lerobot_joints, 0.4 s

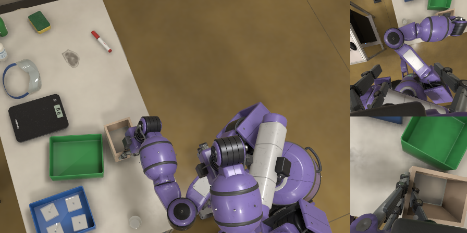R joints 125 -10 112 133 116 91 82, 487 -337 71, 34 1 -94, 0 -100 -1, 9. L joints 159 46 -60 92 -43 115 -81, 334 -54 522, 0 0 -100, 0 -100 0, 128. Torso joints 405. Camera 678 153 1745, -24 -32 -92, -92 37 11
{"right_j1.pos": 124.8, "right_j2.pos": -9.8, "right_j3.pos": 111.7, "right_j4.pos": 133.4, "right_j5.pos": 115.7, "right_j6.pos": 90.6, "right_j7.pos": 82.0, "right_grip.pos": 7, "left_j1.pos": 158.7, "left_j2.pos": 46.5, "left_j3.pos": -59.5, "left_j4.pos": 91.6, "left_j5.pos": -42.6, "left_j6.pos": 115.1, "left_j7.pos": -81.1, "left_grip.pos": 100, "t1.pos": 405.4}

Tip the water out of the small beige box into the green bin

{"right_j1.pos": 133.4, "right_j2.pos": -8.9, "right_j3.pos": 102.5, "right_j4.pos": 131.4, "right_j5.pos": 101.7, "right_j6.pos": 92.4, "right_j7.pos": 87.9, "right_grip.pos": 0, "left_j1.pos": 158.7, "left_j2.pos": 46.6, "left_j3.pos": -59.5, "left_j4.pos": 91.6, "left_j5.pos": -42.6, "left_j6.pos": 115.1, "left_j7.pos": -81.1, "left_grip.pos": 100, "t1.pos": 405.7}
